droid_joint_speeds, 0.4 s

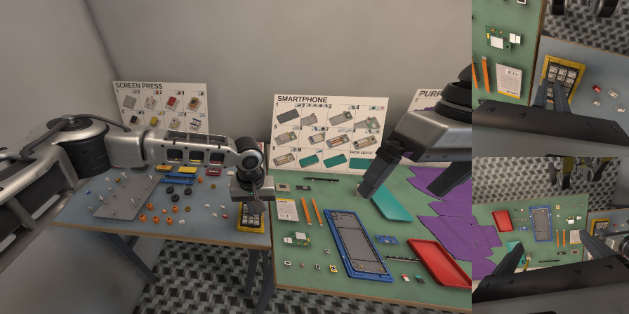R joints 104 73 -70 129 -64 112 -118, 289 -277 250, 0 0 -100, 0 100 0, 110. L joints 90 7 -102 90 92 -68 74, 399 -71 36, -2 -17 -99, 14 97 -17, 12. Torso joints 405. Base. Camera 127 -3 442, 80 -3 -60, -3 -100 0

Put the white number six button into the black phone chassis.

[0.00, 0.00, 0.00, 0.00, 0.00, 0.00, 0.00, 0.00, 0.00, 0.00, 0.00, 0.00, 0.00, 0.00, 0.00, 0.75, 0.000, 0.000, 0.000, 0.000]
